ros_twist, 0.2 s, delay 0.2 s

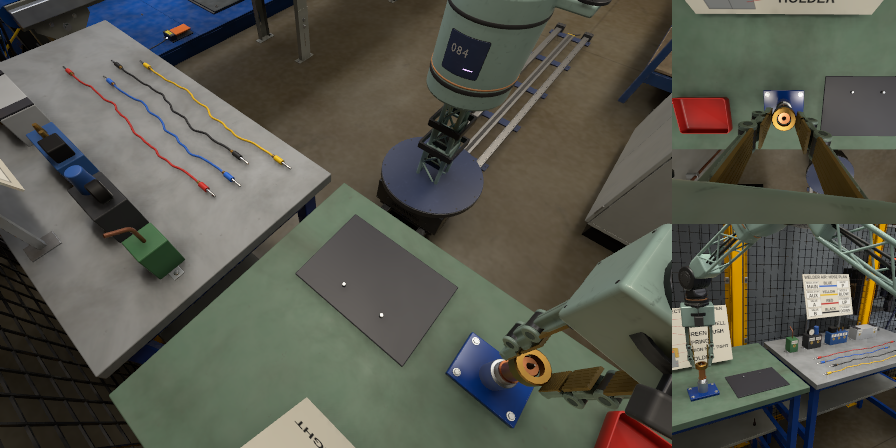R 873 479 148, -1 0 -100, -14 -99 0, 47. Camera 1090 322 588, -40 -34 -85, -66 75 0

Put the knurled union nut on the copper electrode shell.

twist: {linear: {x: -0.001, y: -0.001, z: -0.008}, angular: {x: 0.00, y: 0.00, z: 0.00}}
gripper: {position: 0.038}
